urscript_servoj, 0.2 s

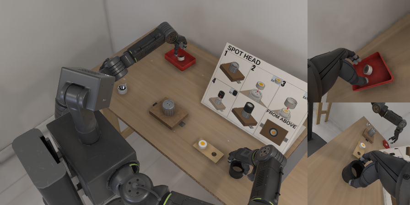R joints 96 67 -104 95 127 -65 -73, 475 -274 52, 0 0 -100, 0 100 0, 48, tips 13 8 105, 20 70 105, 6 68 105, -8 36 47, -18 35 43. L joints 71 29 -41 46 36 -69 21, 729 350 77, 0 1 -100, -96 -27 0, 50, tips 12 -8 105, 20 -70 106, 5 -71 106, -9 -34 55, -18 -33 50. Torso joints 651. Base. Camera -114 -587 1156, 37 53 -76, 78 -62 -5
servoj([1.6679, 1.1654, -1.8225, 1.6667, 2.2157, -1.1426, -1.2675]) # right
rq_move(102) # right
set_thumb([0.013, 0.008, 0.105]) # right
set_index([0.020, 0.070, 0.105]) # right
set_middle([0.006, 0.068, 0.105]) # right
set_ring([-0.008, 0.036, 0.047]) # right
set_little([-0.018, 0.035, 0.043]) # right
servoj([1.2406, 0.4975, -0.7134, 0.8097, 0.6281, -1.2111, 0.3752]) # left
rq_move(97) # left
set_thumb([0.012, -0.008, 0.105]) # left
set_index([0.020, -0.070, 0.106]) # left
set_middle([0.005, -0.071, 0.106]) # left
set_ring([-0.009, -0.034, 0.055]) # left
set_little([-0.018, -0.033, 0.050]) # left
set_torso([0.651])
set_base([0.000, 0.000, 0.0000])

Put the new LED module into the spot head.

servoj([1.6690, 1.1660, -1.8223, 1.6681, 2.2150, -1.1430, -1.2660]) # right
rq_move(149) # right
set_thumb([0.015, 0.031, 0.102]) # right
set_index([0.019, 0.060, 0.105]) # right
set_middle([0.005, 0.057, 0.102]) # right
set_ring([-0.009, 0.035, 0.047]) # right
set_little([-0.018, 0.035, 0.042]) # right
servoj([1.1563, 0.6379, -0.7135, 1.1824, 0.7314, -1.3559, 0.4164]) # left
set_thumb([0.012, -0.008, 0.104]) # left
set_middle([0.005, -0.070, 0.106]) # left
set_base([0.000, 0.000, -0.0001])
